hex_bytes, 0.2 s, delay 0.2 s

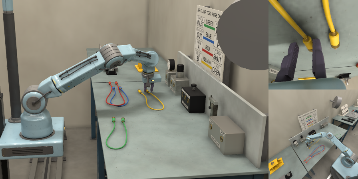R 79 637 2059, -6 97 25, -97 0 -23, 27. Base. Camera 1519, 1 30 96, 100 -2 0

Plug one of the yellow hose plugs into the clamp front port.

7F280380F800800800A15800800800
